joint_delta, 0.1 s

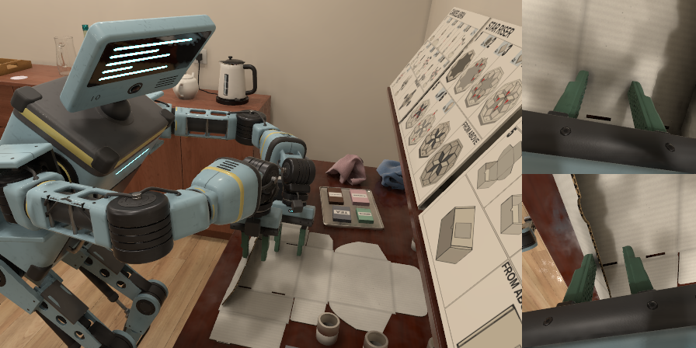R joints 134 24 -97 95 98 -86 -19, 525 -79 72, 0 0 -100, 100 0 0, 34. L joints 121 22 -91 79 -82 71 -36, 591 37 17, -1 -33 -94, -100 3 0, 50. Torso joints 279. Base. Camera 697 -872 669, -18 88 -43, 97 22 4

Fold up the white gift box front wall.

R490496496481490505486499 L495498497497499499497501 B500500500
